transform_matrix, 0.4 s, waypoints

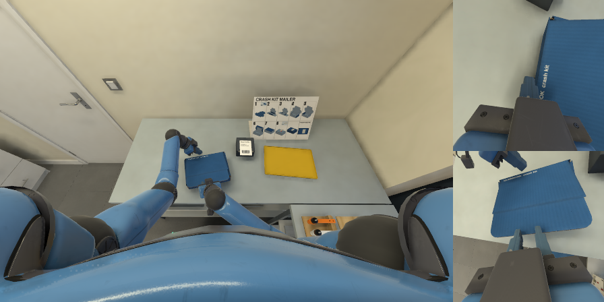R 361 99 170, 54 27 -80, 27 -95 -14, 28. L 596 170 94, 11 -47 -88, -97 -23 0, 0. Base. Head 0 58. Camera 99 0 904, 53 0 -85, 0 -100 0
right matrix: 0.798 0.267 0.540 0.361 0.139 -0.954 0.267 0.099 0.586 -0.138 -0.798 0.170; gripper: 0.028
left matrix: 0.203 -0.973 0.111 0.596 -0.854 -0.231 -0.466 0.170 0.479 0.000 -0.878 0.094; gripper: 0.000
base: 0.000 0.000 0.000
head: 0.000 1.013

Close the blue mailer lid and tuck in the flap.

right matrix: 0.798 0.268 0.539 0.362 0.139 -0.953 0.268 0.099 0.586 -0.139 -0.798 0.169
left matrix: 0.205 -0.971 0.118 0.592 -0.841 -0.237 -0.486 0.140 0.500 0.000 -0.866 0.080
